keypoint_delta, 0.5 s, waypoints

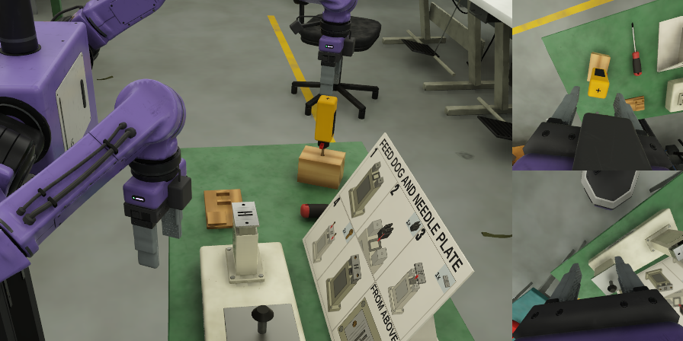R -125 540 685, 0 100 0, 33 0 94, 62. L 186 550 1307, 0 100 0, -31 0 -95, 65. Base. Camera 812, 1 52 86, 100 -2 0

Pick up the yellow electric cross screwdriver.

R500500500500500500500500500 L497584501502501506499501492
